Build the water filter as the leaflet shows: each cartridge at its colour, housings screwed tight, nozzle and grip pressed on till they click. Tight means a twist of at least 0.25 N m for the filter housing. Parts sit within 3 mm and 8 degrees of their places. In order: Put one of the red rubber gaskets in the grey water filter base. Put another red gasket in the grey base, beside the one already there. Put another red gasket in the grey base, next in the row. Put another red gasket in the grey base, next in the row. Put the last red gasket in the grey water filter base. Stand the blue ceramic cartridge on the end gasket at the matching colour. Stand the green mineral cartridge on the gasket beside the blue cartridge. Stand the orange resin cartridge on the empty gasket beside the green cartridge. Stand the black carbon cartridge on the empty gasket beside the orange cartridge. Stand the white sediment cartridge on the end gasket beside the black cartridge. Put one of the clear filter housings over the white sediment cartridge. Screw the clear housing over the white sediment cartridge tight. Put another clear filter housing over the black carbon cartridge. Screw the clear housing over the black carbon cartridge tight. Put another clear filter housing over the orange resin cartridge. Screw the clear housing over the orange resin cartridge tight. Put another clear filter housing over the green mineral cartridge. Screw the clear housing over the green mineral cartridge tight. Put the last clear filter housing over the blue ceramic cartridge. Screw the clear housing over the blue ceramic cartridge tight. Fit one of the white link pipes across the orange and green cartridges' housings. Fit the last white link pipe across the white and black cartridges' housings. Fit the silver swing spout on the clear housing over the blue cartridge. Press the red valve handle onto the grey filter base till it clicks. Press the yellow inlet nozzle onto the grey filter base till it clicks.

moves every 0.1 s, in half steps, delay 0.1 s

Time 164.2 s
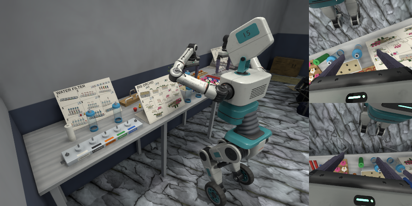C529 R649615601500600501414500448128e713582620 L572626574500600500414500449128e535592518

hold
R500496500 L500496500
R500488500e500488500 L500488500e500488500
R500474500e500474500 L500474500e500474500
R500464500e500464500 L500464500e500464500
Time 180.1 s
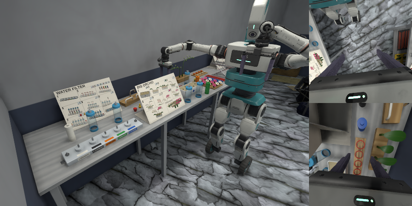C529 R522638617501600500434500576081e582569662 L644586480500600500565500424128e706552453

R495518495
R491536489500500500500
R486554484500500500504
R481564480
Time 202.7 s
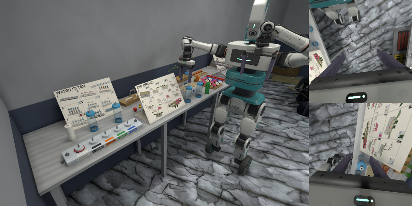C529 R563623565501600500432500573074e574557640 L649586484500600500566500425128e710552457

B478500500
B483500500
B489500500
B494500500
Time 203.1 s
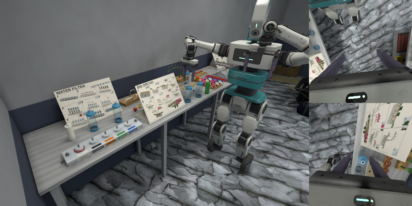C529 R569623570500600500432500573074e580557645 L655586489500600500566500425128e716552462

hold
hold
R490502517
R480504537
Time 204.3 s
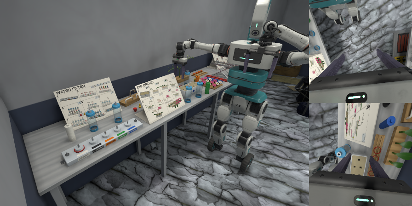C529 R549627602501600500433501574074e588567667 L655586489500600500566500425128e717552463

R440524570
R441528564
R445542557
R452556550e502504504
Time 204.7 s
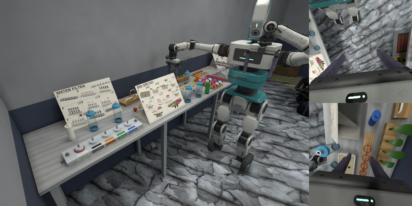C529 R537634617502600500433501574074e590570670 L655586489500600500566500425128e717552463

R464572537
R477582523
R487586512
R494582503
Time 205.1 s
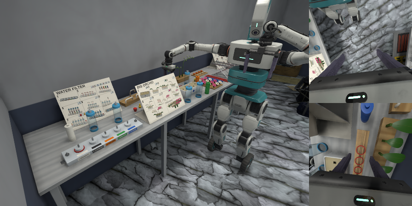C529 R531652623502600501433501574074e589572669 L655586489500600500566500425128e717551463

R498572500
R502562500
R502546500
R500532500
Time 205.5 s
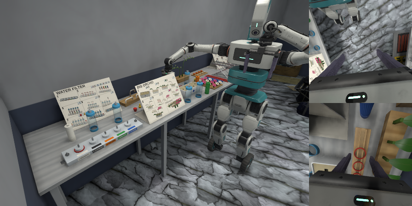C529 R531666623501600501433500574074e587574666 L655586489500600500566500425128e717551463

R500518500
hold
hold
hold
R500512500
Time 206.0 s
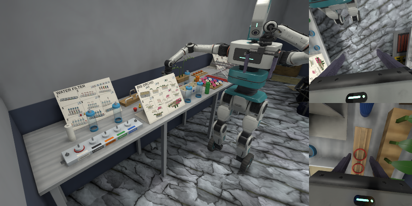C529 R531668623501600501433500574074e587575666 L655586489500600500566500425128e717551463

R500524500
R500530498e493500491
R500530498e493498489
R500526496
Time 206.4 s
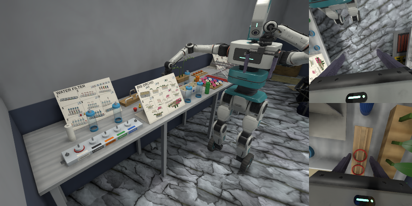C529 R531673623501600501433500574074e586575664 L655586489500600500566500425128e717551463

R500522498
R500512500
hold
hold
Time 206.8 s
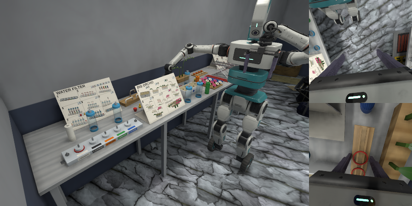C529 R531677622501600501433500574074e585576662 L655586489500600500566500425128e717551463

R500500500500500500497
hold
hold
hold
R500500500500500500497
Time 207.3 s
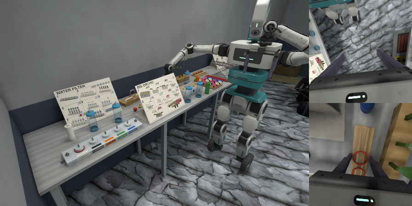C529 R531677622501600501433500574071e585576662 L655586489500600500566500425128e717551463

hold
R500502500500500500497
hold
R500500500500500500497
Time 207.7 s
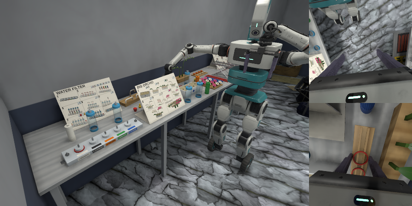C529 R531677622501600501433500574065e585576662 L655586489500600500566500425128e717551463

hold
R500500502500500500497
hold
R500500500500500500497
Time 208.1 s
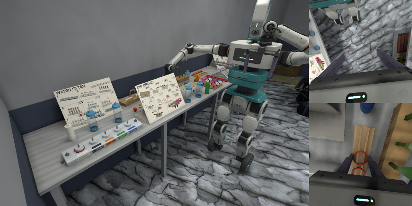C529 R531677623501600501433500574059e585576663 L655586489500600500566500425128e717551463

hold
R500500498500500500497
R500500500
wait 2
R500482500
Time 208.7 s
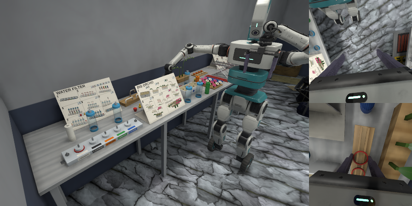C529 R531677622501600501433500574058e585576663 L655586489500600500566500425128e717551463

R500462500
R500446498
R500438500
R500428500
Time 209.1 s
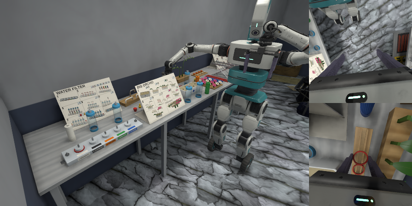C529 R531666622501600500433500574058e587574666 L655586489500600500566500425128e717551463

R500420500
R504416498
R505414495
R511416489
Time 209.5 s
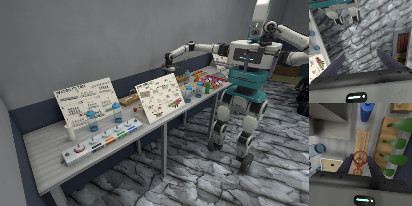C529 R531647622500600500433500574058e590571670 L655586489500600500566500425128e717551463

R518420480
R528430468
R537440457
R546454448e495482489
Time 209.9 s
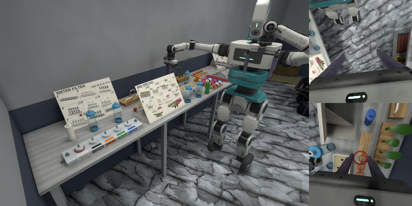C529 R537631615500600500433500574058e590569670 L655586489500600500566500425128e717551463

R551464443e495480489
R553472439
R555478437
R552482433
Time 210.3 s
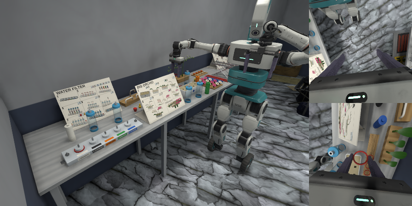C529 R549624602500600501433500574058e588565666 L655586489500600500566500425128e717552463

R550484431
R548486430
R546490430e482474456
R538494435
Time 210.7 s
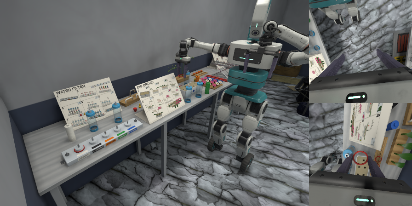C529 R560621586500600501433500574058e584561657 L655586489500600500566500425128e717551463

R533494443
R528496452
R522496463
R512498480
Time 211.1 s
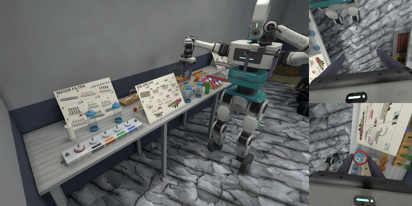C529 R566620575501600501433500574058e581558649 L655586489500600500566500425128e717551463

hold
R500500500
hold
hold
B502500500
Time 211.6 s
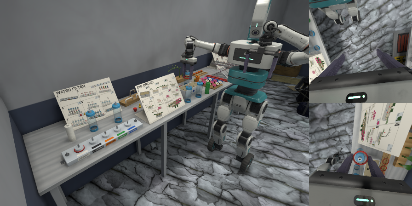C529 R566620575501600501433500574058e581557649 L655586489500600500566500425128e717551463

B507500500
B514500500
B520500500
B524500500
